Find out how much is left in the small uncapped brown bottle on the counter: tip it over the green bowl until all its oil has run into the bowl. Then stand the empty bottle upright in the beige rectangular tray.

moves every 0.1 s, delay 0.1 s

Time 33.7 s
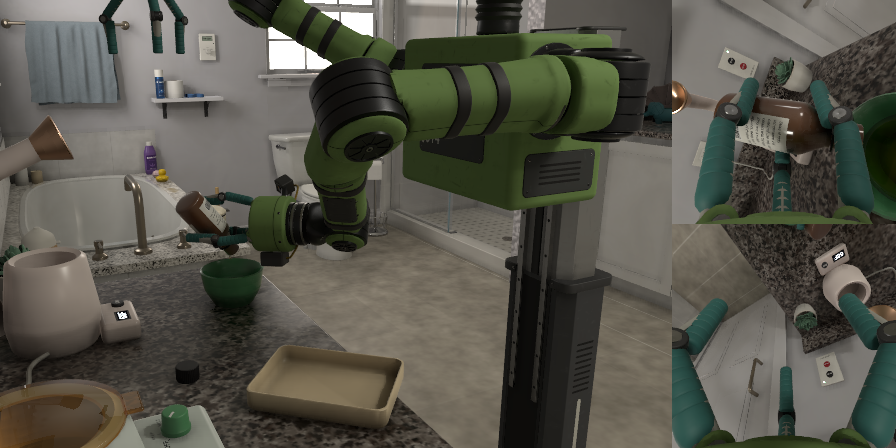C516 R431500486500600500543500410102e467475536 L448562475403505525523557579055e505515407

hold
hold
hold
hold
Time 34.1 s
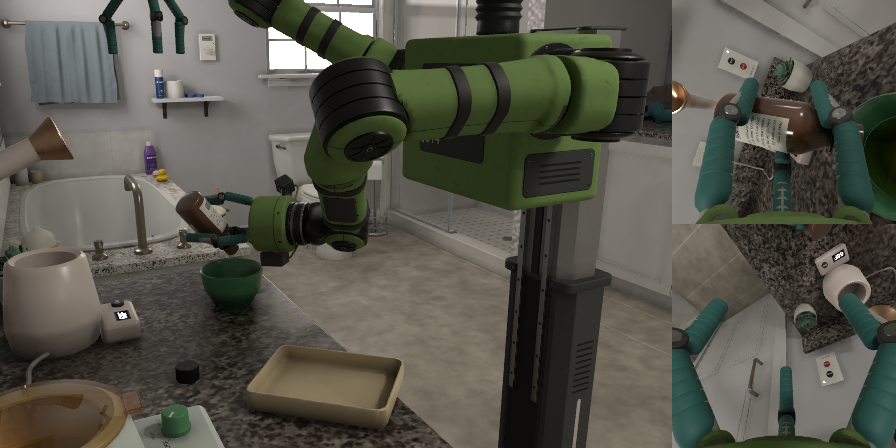C516 R431500486500600500543500410102e467475536 L448562475403505525523557579055e505515407

hold
hold
hold
hold
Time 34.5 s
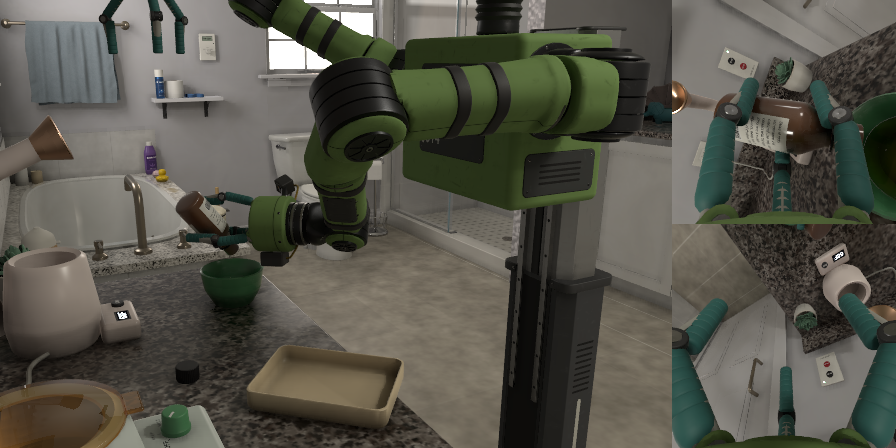C516 R431500486500600500543500410102e467475536 L448562475403505525523557579055e505515407

hold
hold
hold
hold
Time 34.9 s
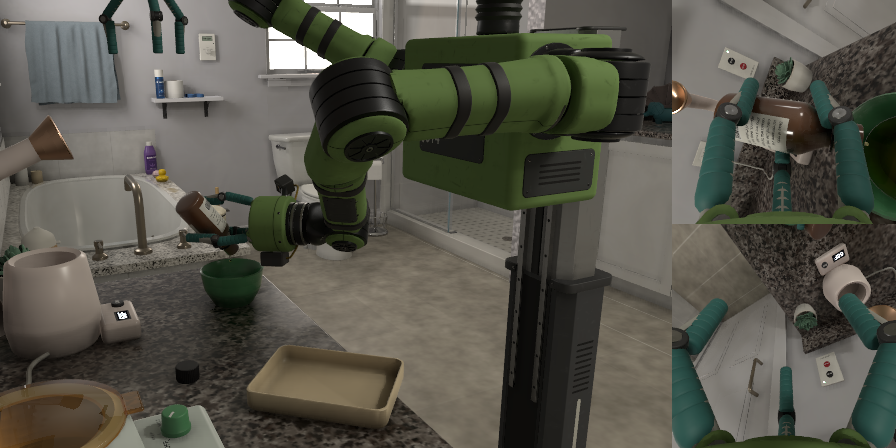C516 R431500486500600500543500410102e467475536 L448562475403505525523557579055e505515407

hold
hold
hold
hold
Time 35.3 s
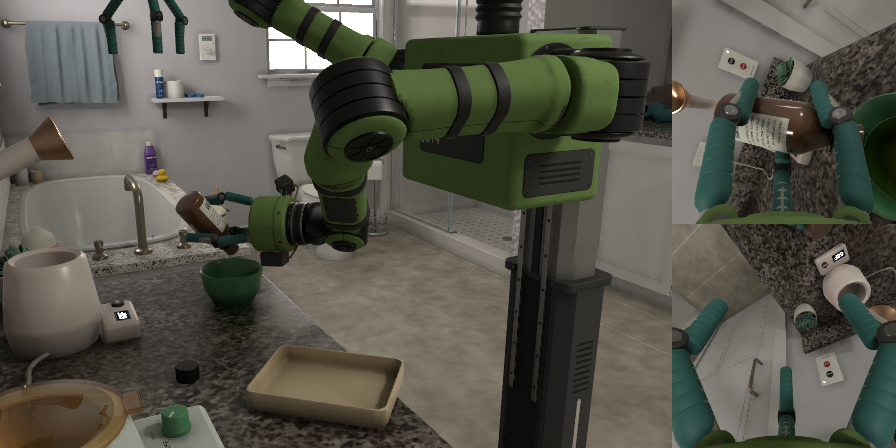C516 R431500486500600500543500410102e467475536 L448562475403505525523557579055e505515407

hold
hold
hold
hold
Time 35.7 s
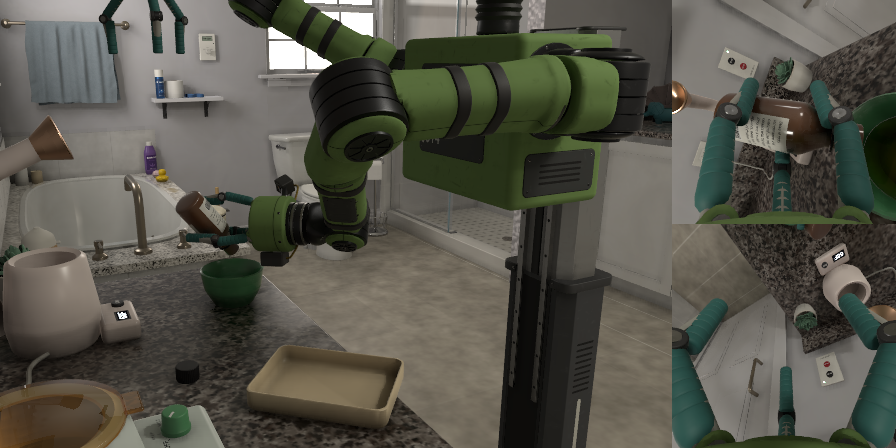C516 R431500486500600500543500410102e467475536 L448562475403505525523557579055e505515407

hold
hold
hold
hold
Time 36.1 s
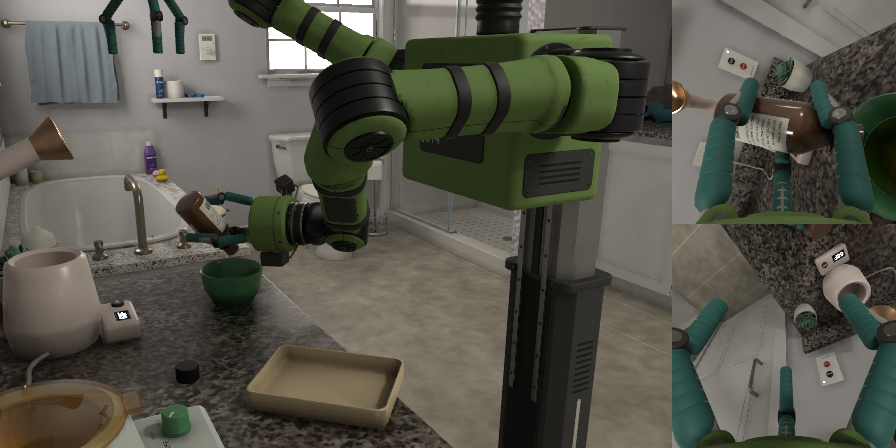C516 R431500486500600500543500410102e467475536 L448562475403505525523557579055e505515407

hold
hold
hold
hold
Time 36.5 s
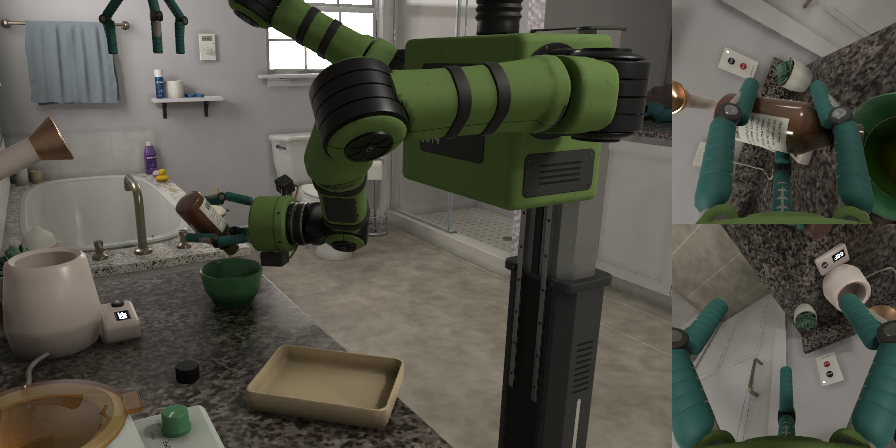C516 R431500486500600500543500410102e467475536 L448562475403505525523557579055e505515407

hold
hold
hold
hold
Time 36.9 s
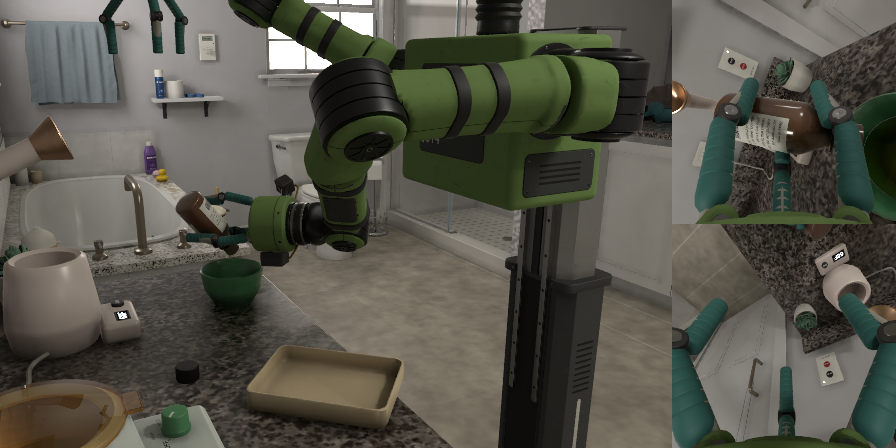C516 R431500486500600500543500410102e467475536 L448562475403505525523557579055e505515407

hold
hold
hold
hold
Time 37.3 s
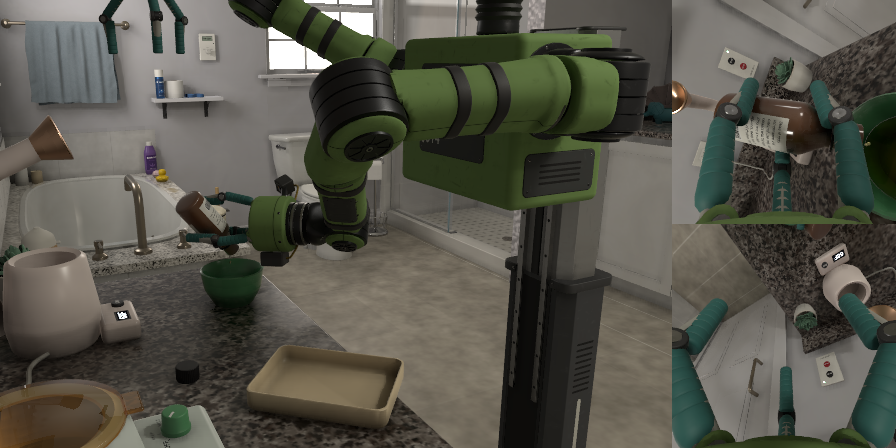C516 R431500486500600500543500410102e467475536 L448562475403505525523557579055e505515407

hold
hold
hold
hold
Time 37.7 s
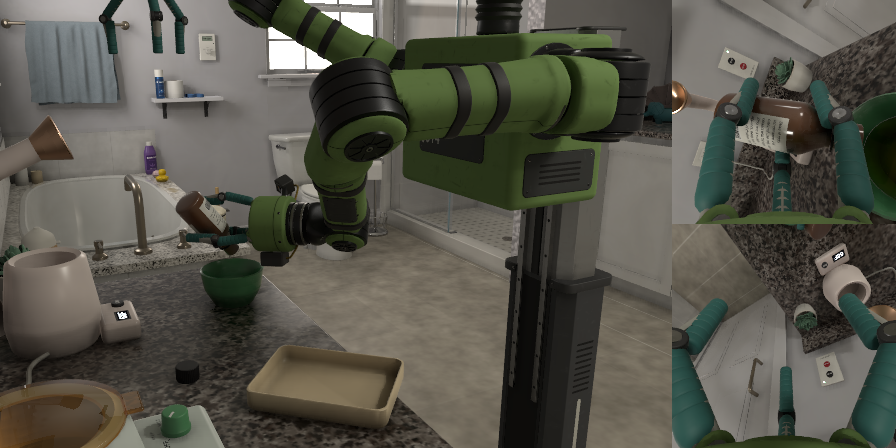C516 R431500486500600500543500410102e467475536 L448562475403505525523557579055e505515407

hold
hold
hold
hold
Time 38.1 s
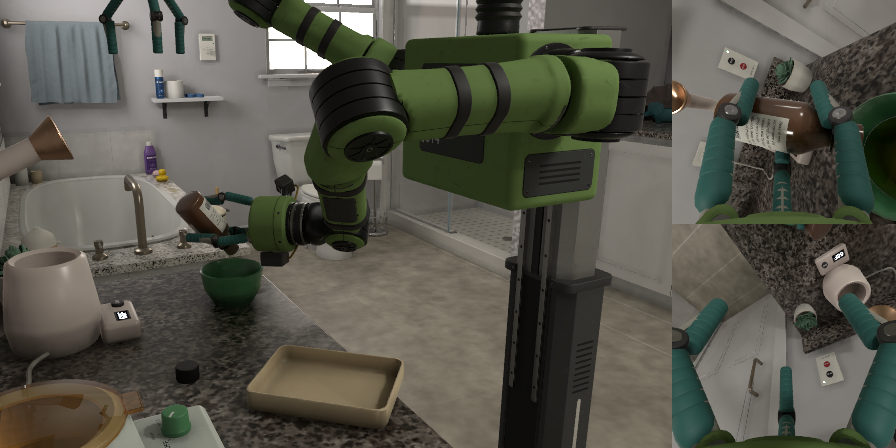C516 R431500486500600500543500410102e467475536 L448562475403505525523557579055e505515407

hold
hold
hold
hold
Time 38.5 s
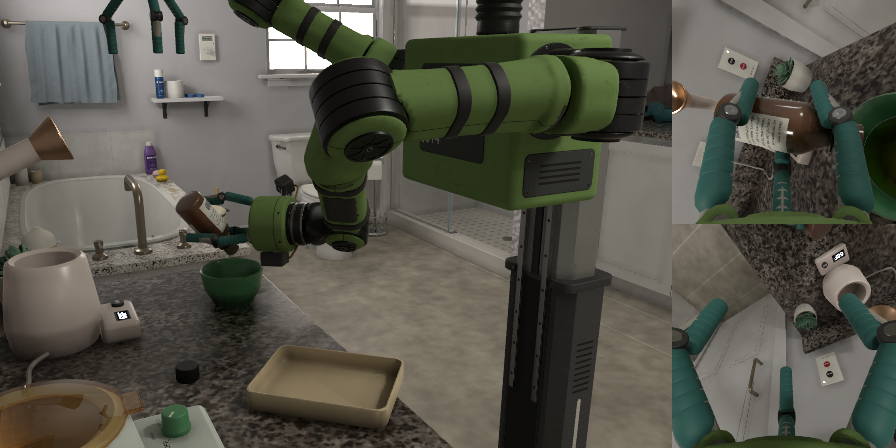C516 R431500486500600500543500410102e467475536 L448562475403505525523557579055e505515407

hold
hold
hold
hold
